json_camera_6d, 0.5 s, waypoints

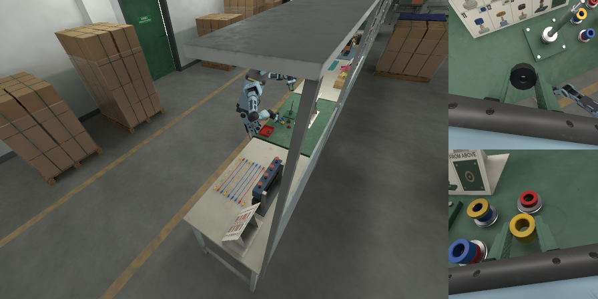R 714 -327 2292, 84 52 15, -30 68 -68, 36. L 879 -774 2431, 23 93 27, -93 29 -21, 38. Base. Camera 2272, -7 -72 -69
{"right": {"position": [0.714, -0.327, 2.292], "rotation": [0.456, -0.521, -0.722, -0.297, 0.675, -0.675], "gripper": 0.036}, "left": {"position": [0.879, -0.774, 2.431], "rotation": [0.274, 0.205, -0.940, -0.933, 0.292, -0.209], "gripper": 0.038}, "base": [0.000, 0.000, 0.000]}

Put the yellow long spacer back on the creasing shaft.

{"right": {"position": [0.808, -0.504, 2.283], "rotation": [0.480, -0.609, -0.632, -0.059, 0.696, -0.716], "gripper": 0.026}, "left": {"position": [0.879, -0.775, 2.431], "rotation": [0.274, 0.204, -0.940, -0.933, 0.292, -0.209], "gripper": 0.033}, "base": [0.000, 0.000, 0.000]}
